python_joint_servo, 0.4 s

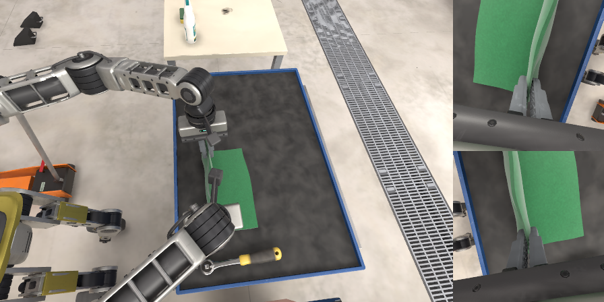R joints 100 8 -96 43 -67 80 -59, 605 -31 68, 7 31 -95, 99 4 9, 5. L joints 91 21 -73 52 90 -94 124, 600 136 68, 7 -24 -97, -100 -4 -6, 7. Torso joints 397. Camera 592 -163 648, 9 46 -89, 99 -11 4
right.servo_j([1.748, 0.136, -1.677, 0.745, -1.176, 1.405, -1.034])
right.gripper.move(0.005)
left.servo_j([1.591, 0.364, -1.274, 0.915, 1.569, -1.637, 2.161])
left.gripper.move(0.007)
torso.move(0.397)

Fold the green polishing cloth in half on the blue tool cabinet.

right.servo_j([1.719, 0.192, -1.709, 0.866, -1.285, 1.174, -1.011])
right.gripper.move(0.000)
left.servo_j([1.569, 0.370, -1.326, 0.914, 1.524, -1.472, 2.119])
left.gripper.move(0.008)
